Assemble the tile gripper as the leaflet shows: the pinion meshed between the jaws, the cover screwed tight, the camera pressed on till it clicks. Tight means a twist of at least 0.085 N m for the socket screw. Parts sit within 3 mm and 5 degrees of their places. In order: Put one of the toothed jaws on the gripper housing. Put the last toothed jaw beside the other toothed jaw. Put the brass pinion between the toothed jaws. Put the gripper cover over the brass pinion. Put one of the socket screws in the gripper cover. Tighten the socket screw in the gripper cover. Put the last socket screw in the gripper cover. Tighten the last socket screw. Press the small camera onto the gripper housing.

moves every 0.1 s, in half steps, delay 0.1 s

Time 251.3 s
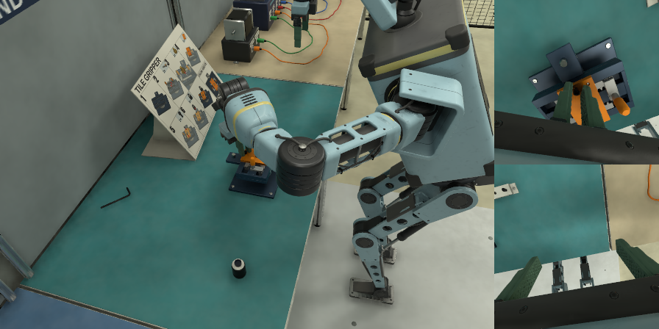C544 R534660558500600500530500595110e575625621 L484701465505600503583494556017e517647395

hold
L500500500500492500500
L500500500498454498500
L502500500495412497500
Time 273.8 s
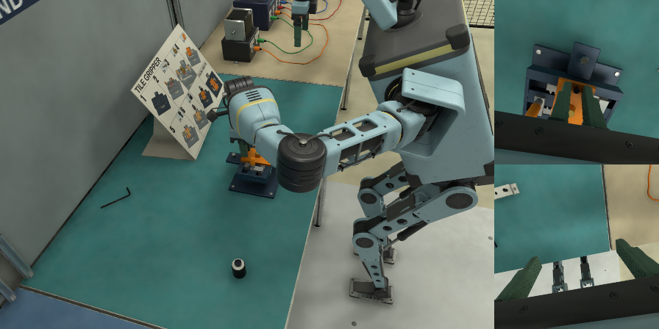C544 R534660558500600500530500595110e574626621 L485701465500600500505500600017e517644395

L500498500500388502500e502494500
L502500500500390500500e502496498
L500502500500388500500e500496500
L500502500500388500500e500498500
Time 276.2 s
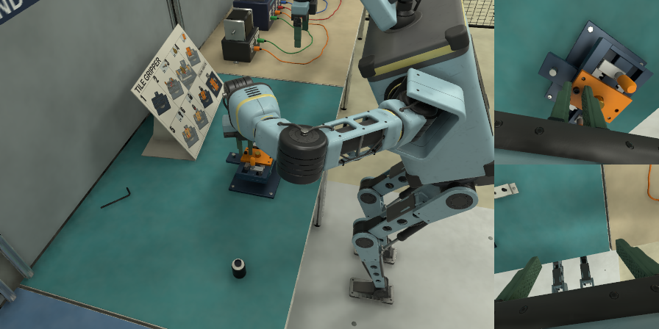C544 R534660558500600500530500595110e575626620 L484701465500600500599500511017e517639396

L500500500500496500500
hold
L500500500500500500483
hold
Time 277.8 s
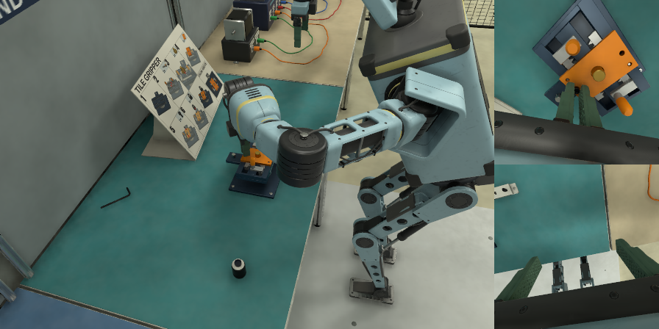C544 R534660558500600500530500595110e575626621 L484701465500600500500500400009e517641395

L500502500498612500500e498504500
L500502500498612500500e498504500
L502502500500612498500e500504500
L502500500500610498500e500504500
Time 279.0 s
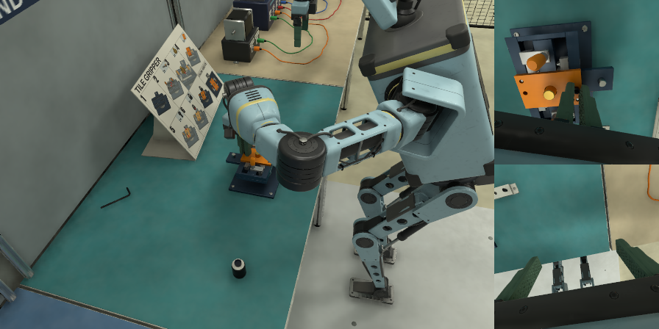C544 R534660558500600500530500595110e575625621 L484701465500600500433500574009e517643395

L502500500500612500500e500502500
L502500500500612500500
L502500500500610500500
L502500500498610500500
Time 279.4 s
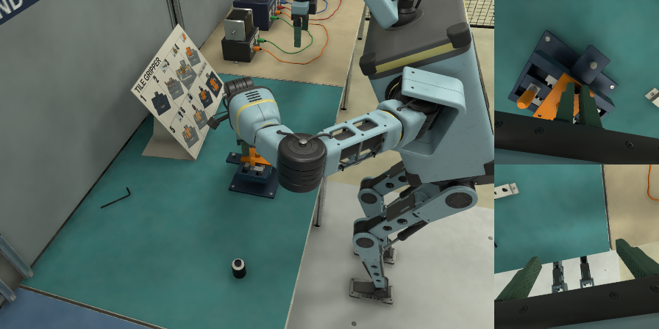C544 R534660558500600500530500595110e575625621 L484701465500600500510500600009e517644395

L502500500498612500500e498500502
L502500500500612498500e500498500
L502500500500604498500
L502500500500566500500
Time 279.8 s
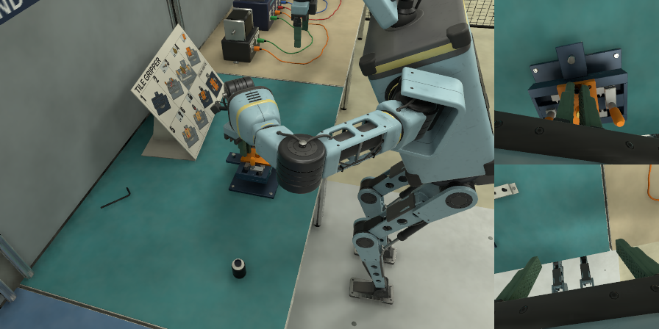C544 R534660558500600500530500595110e575625621 L484701465500600500579500561009e517645395

L502498500500524500515
L502498500500504498508
hold
L500500500500498500500
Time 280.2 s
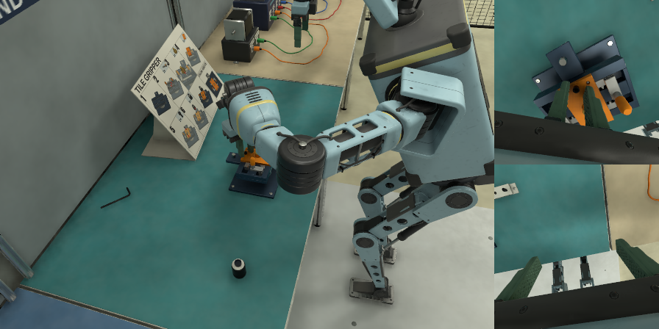C544 R534660558500600500530500595110e575625621 L485701465500600500585500552017e517645395

L500500500500490500500
L500500500500454500500
L498500500500414500500e500494500
L500500500500396500500e500494500
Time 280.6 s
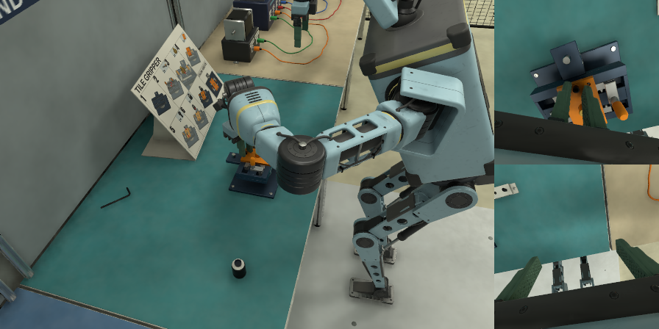C544 R534660558500600500530500595110e575625621 L485701465500600500563500578017e517645395

L500500500500392502500e500494502
L500500500500392502500e500494502
L498500502500392500500e500494500
L500504500500392498500e498498502
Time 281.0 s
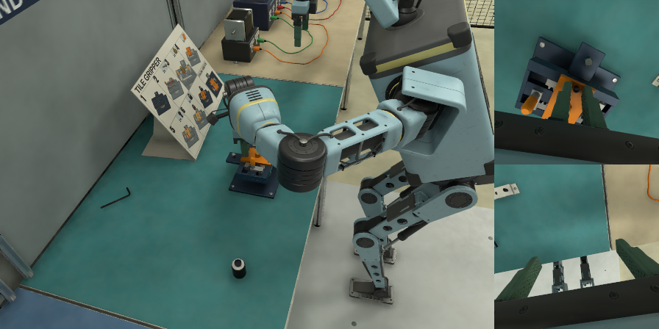C544 R534660558500600500530500595110e575625621 L485702465500600500487500599017e517644395

L500496500500392500500e500496500
L500498500500392500500e500498500
L500502500500392500500
L498498500500392502500e502494498
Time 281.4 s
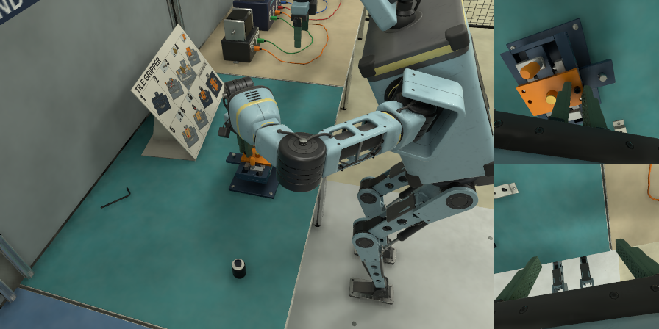C544 R534660558500600500530500595110e575626621 L485701465500600500414500551017e517644395

L500502500500392500500e502492500
L500500500500392500500e500494500
L500500500500392500500e500496500
L502502500500392500500e500498500
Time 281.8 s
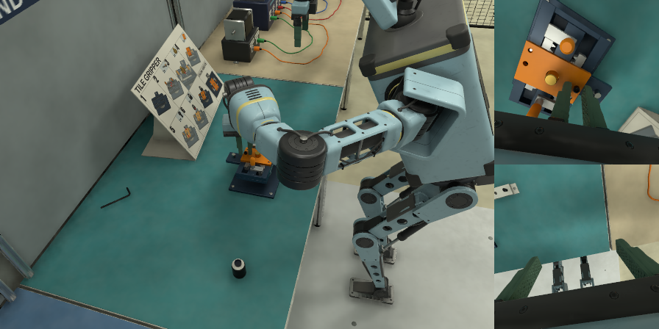C544 R534660558500600500530500595110e575626621 L485701465500600500404499472017e517642395

L500498500500392500500e500496500
L500500500500392500500e500496500
L500500500500392500500e500496500
L500500500500392500500e500496500
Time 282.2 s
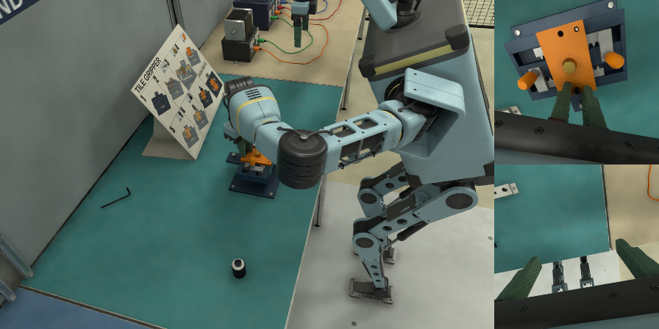C544 R534660558500600500530500595110e575626621 L485701465500600499445499416017e517641395

L500500500500392500500e500496500
L500500500500392502500e500496500
L500500500500392502500e500496500
L500500500502392500500e500496500
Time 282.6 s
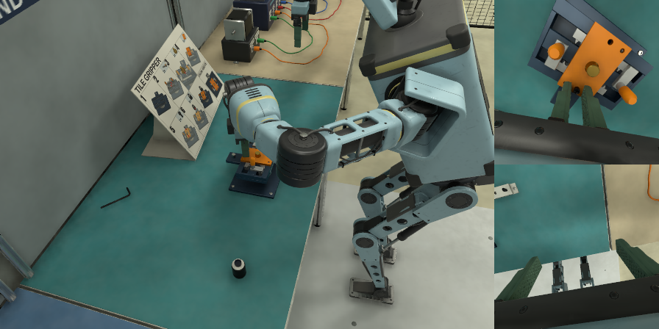C544 R534660558500600500530500595110e575625621 L485701465499600499532500405017e517641395

L500500500502392500500e500496500
L500500500500390500500e500498500
Re500500498 L500500500500392500500e500494500
L500500500500392500500e502492500
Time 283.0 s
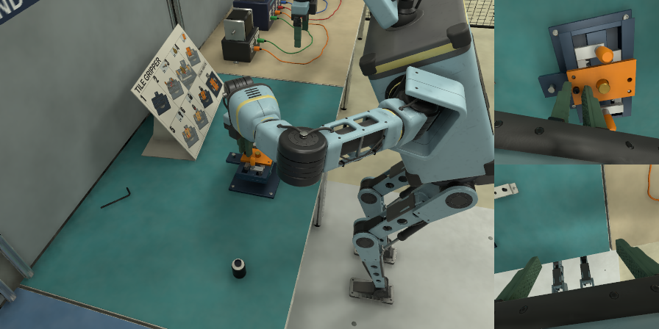C544 R534660558500600500530500595110e575625621 L484701465500600500586500450017e517640396

L500500500500398500500e502496498
L500500500500436500500e502498498
hold
hold
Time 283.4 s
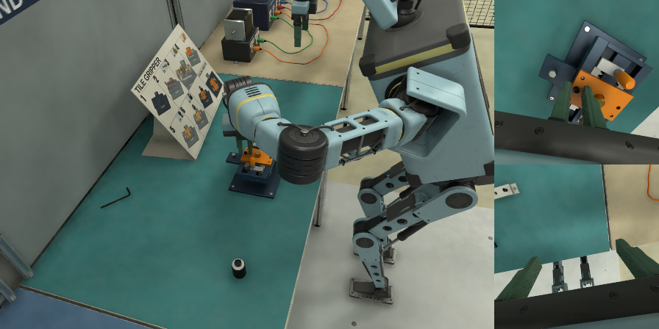C544 R534660558500600500530500595110e575625621 L485701465500600500600500496017e517639396

L500498500
L500498500500500500483
hold
hold
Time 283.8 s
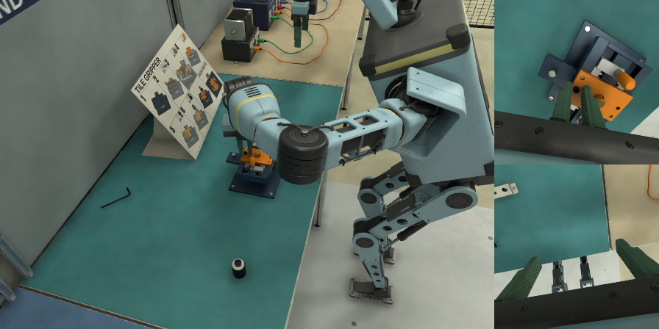C544 R534660558500600500530500595110e575625621 L484701465500600500600500496009e517639396

hold
L502500500500508500500
L500500500500546500500
L500500500500586500500
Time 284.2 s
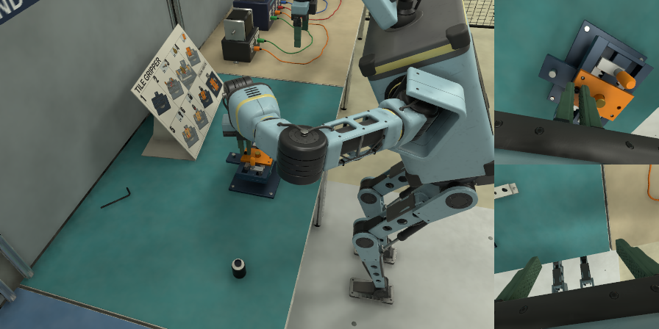C544 R534660558500600500530500595110e575625621 L484701465500600500598500482009e517639396

L500502500500604500500e500502500
L500502500500606500500
L500502500500606500500
L500500500500606500500
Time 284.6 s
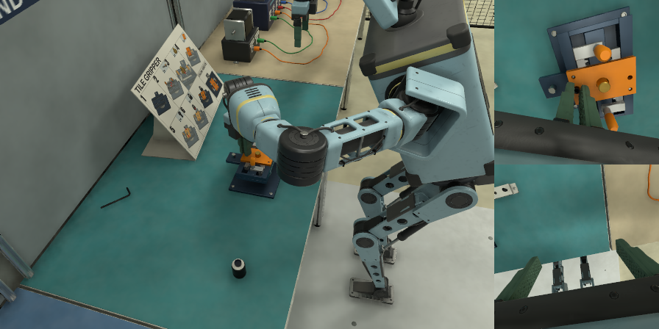C544 R534660558500600500530500595110e575625621 L484701465500600500557500418009e517641395

L502500500500608500500e498500500
L502502500500608500500e500498500
L500500500500608500500e498502500
L500500500498608500500e498504502
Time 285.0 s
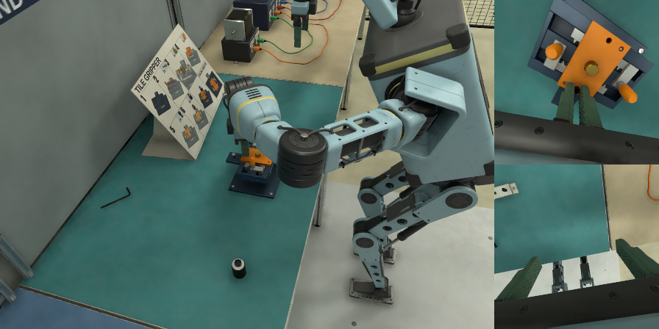C544 R534660558500600500530500595110e575625621 L485701465500600500470500405009e517641395

L500500502498608500500e498504502
L500500502500608500500e498504500
L500500502500606498500e500504500
L502500502500608498500e500502500
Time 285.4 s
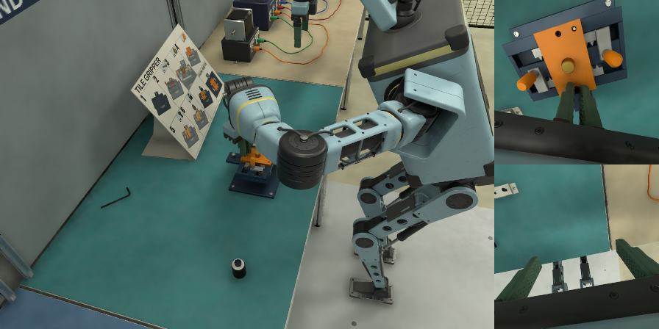C544 R534660558500600500530500595110e575626620 L485701465500600500410500456009e517642395

L502500500500608500500e500502500
L500500500500608500500
L500500502500608500500
L500500502500608500500
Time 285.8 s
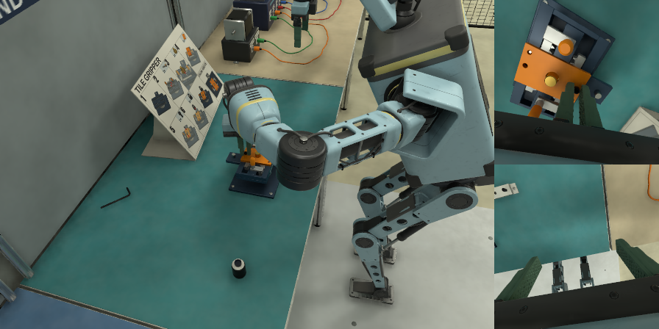C544 R534660558500600500530500595110e575626620 L485701465500600500406500534009e517643395

L502502500500608500500e500500500
L502502500500608500500e502498498
L500500500500608500500e500504500
L500500498500608498500e500504500
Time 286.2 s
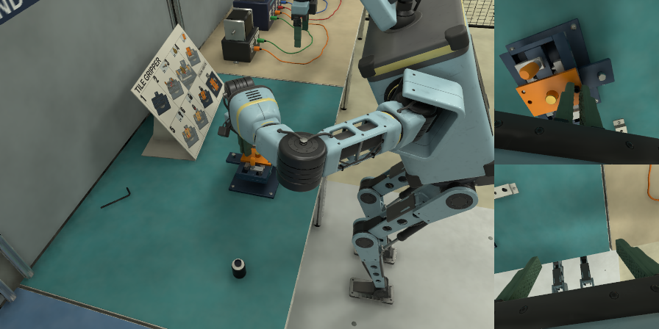C544 R534660558500600500530500595110e575626620 L485701465500600500460500592009e517644395

L500500498500608500500e500502500
L500500500500608500500e500502500
L500500500500608500500e498504502
L498500500500608500500e500502500
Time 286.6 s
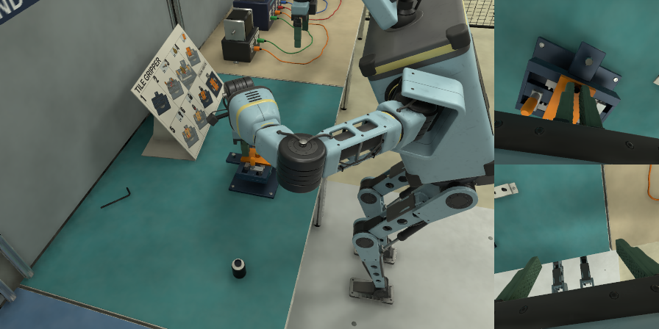C544 R534660558500600500530500595110e575625621 L484701465500600500538500592010e517644395

L500500500500608500500e500502500
L500500500500600500500
L500500500500562500500
L500500500500522500514
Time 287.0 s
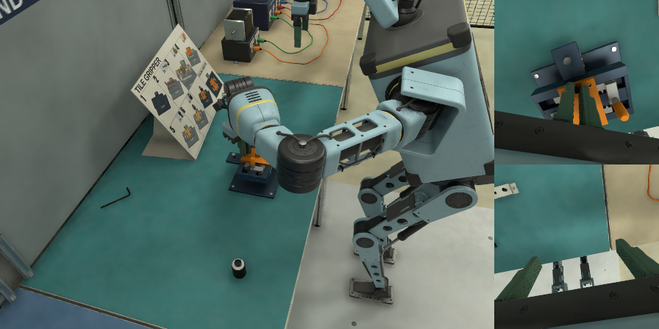C544 R534660558500600500530500595110e575625621 L484701465500600500582500558009e517645395

L500500500500504500508
hold
hold
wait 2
L500478500
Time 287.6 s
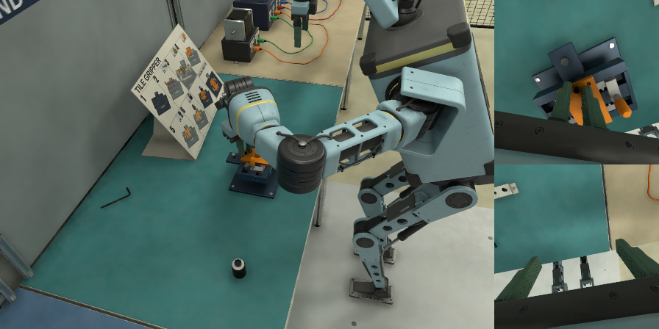C544 R534660558500600500530500595110e575625621 L484701465500600500583500556017e517645395

L501460504500496500500
L500464518500478500500
L502484534500456500500
L501498549500438500500e480488537
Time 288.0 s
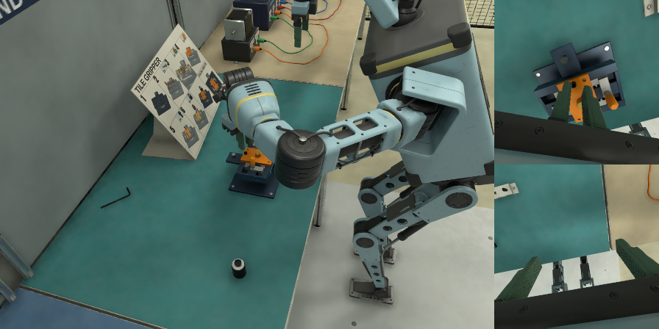C544 R534660558500600500530500595110e575625621 L485695470500600500568500573017e515643398

L501508559500426500507e476490548
L502508563500420500500e477492552
L502506565500416502500e478490556
L503512567500416500500e480494556
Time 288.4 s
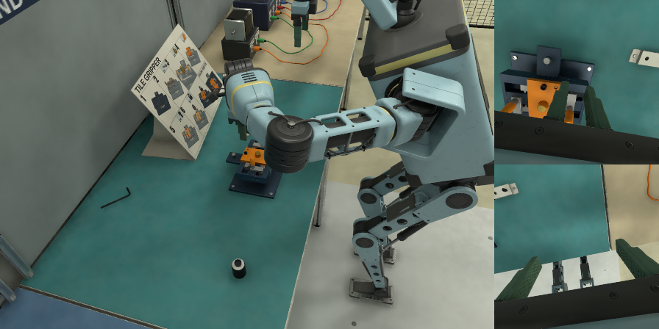C544 R534659558500600500530500595110e575625621 L485696482500600500522500598024e510640409

L505516569500416500500e481498560
L501508569500416502500e483496561
L502510565500416500500e486498558
L502512563502416500500e488500558
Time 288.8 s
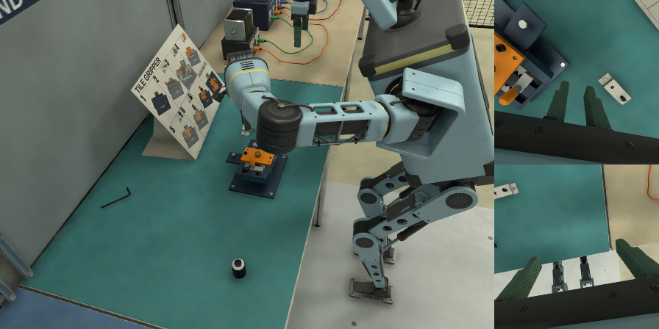C544 R534660558500600500530500595110e575626621 L486699497500600499460501592024e506640423

L502510565502418502500e491496561
L504514565500418500500e494498563
L505508567500416500500
L504512565500418500500
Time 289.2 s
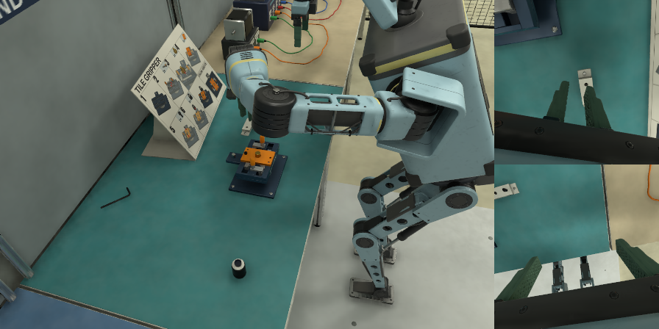C544 R534660558500600500530500595110e575625621 L486702513500600500410500544024e505639437

L503512561500422500500
L501510551502432500500e503498549
L501512541502446500500
L501524524500466502500
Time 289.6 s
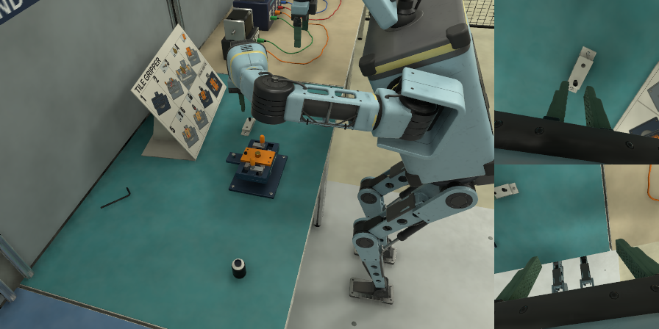C544 R534660558500600500530500595110e575625621 L487704522500600500400500503024e505640448

L501532512500484502500
L500524502
hold
hold
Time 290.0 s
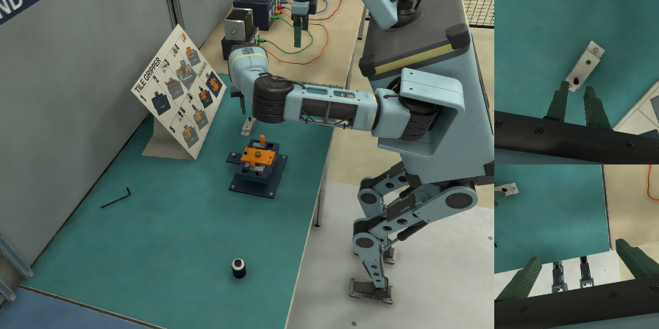C544 R534660558500600500530500595110e575625621 L487708524500600500400500495024e505642449

L500500500
L500502500
L500516500500500498500
L500532502
L500536502
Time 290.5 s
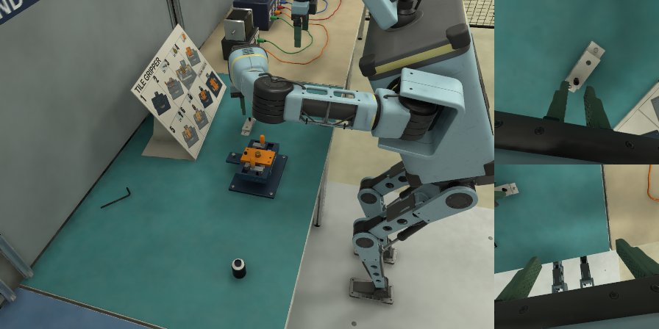C544 R534660558500600500530500595110e575625621 L487712524500600500400500496024e505645450

L500528500
L500516500
hold
hold
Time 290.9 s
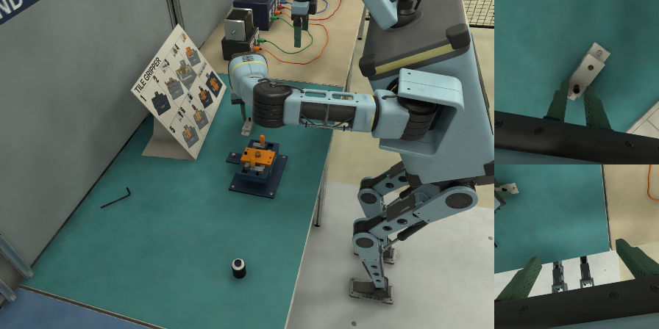C544 R534660558500600500530500595110e575625621 L487716524500600500400500496024e505647450

L500498500500500500476
hold
L500500500
hold
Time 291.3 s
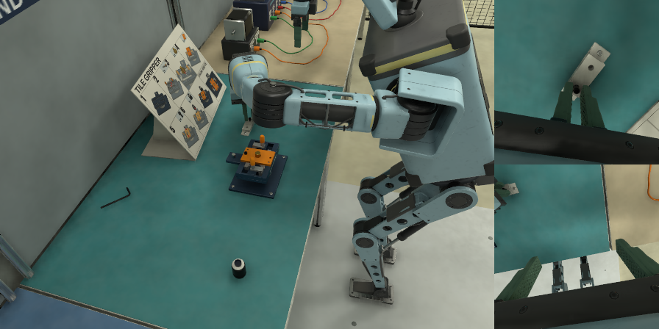C544 R534660558500600500530500595110e575625621 L487716524500600500400500496009e505647450

hold
hold
L500480500
L500460498500498500500
L508456488500482500500e501468485
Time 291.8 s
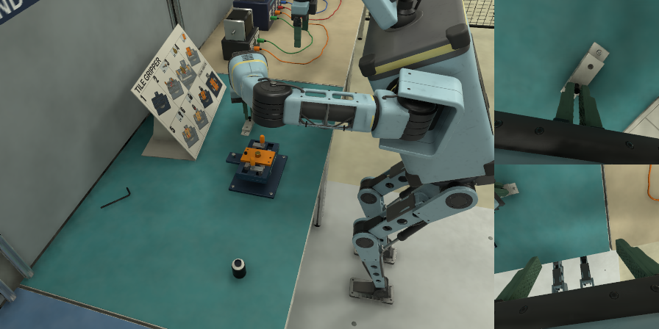C544 R534660558500600500530500595110e575625621 L487711524500600500400500495009e505645450

L518464471498466500500
L525470457498446500500
L528474451500432500500
L530480450500432498500e503476448
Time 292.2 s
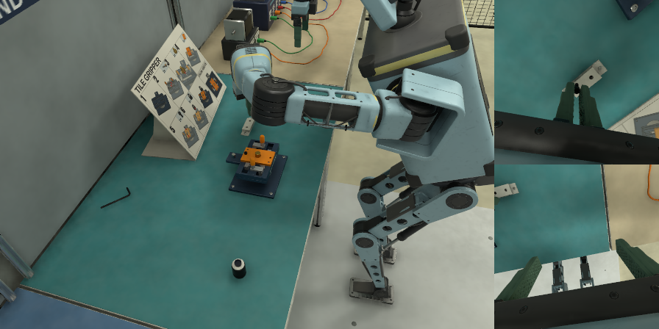C544 R534660558500600500530500595110e575625621 L492705516500600500409500458009e505639441

L527484457500442498500e506476456
L520488469500458500500
L512494479500472500500
L506498488500486498500
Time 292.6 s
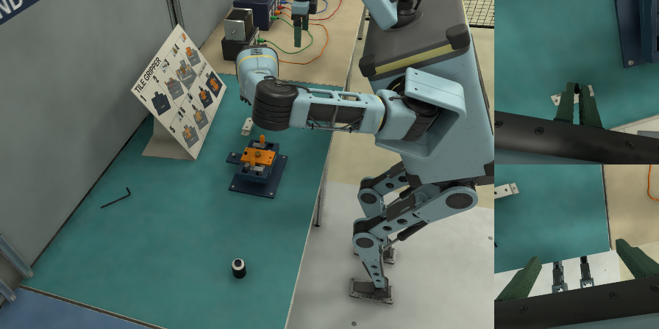C544 R534660558500600500530500595110e575625621 L497702508500600500429500430009e506635433

hold
hold
hold
L503476497500496500500
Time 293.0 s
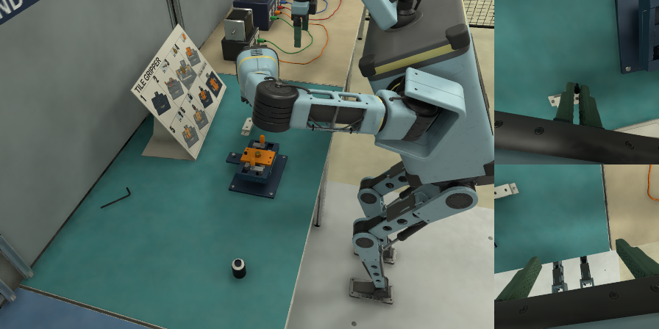C544 R534660558500600500530500595110e575625621 L497702508501600500429500429009e506635433

L506456492500490500500
L514458479500472500500
L522474462498450500500e512472462
L533484446498430500500e517472447
